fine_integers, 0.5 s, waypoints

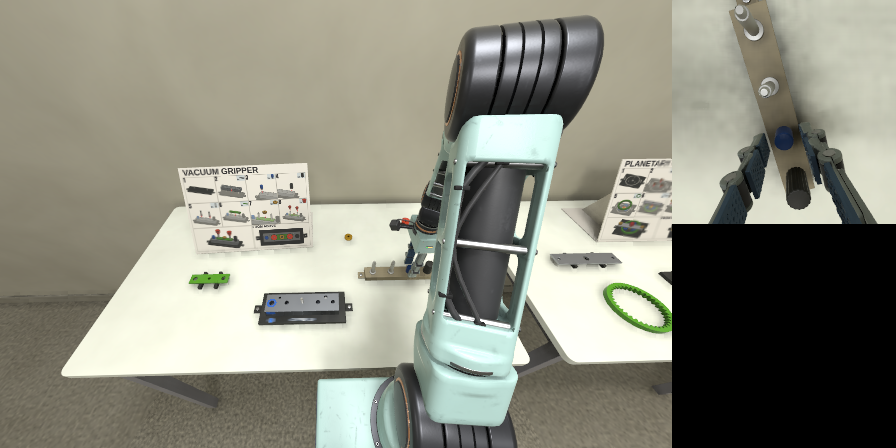R 421 -118 54, 0 0 -100, 100 0 0, 39. Base. Camera 1 133 675, 70 -2 -71, -2 -100 0
42148,-11764,5356,-22208,-22196,-36,3865,0,0,0

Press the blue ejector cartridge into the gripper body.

42141,-11735,4664,-22210,-22213,-61,3866,-5,4,0
